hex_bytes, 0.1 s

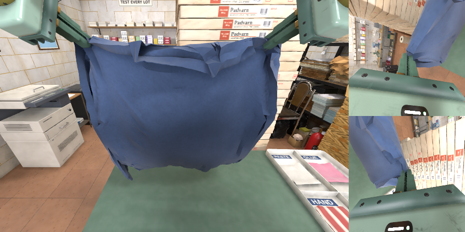R 213 -6 356, -21 52 83, 0 -84 53, 3. L -200 -8 353, 21 52 83, 0 84 -54, 3. Base. Head 0 27. Camera 1503, 0 45 89, 100 0 0

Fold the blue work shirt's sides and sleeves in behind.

7D4A7D8BC68C80A7B9FB87D65758E295E803859FCB800800800800800
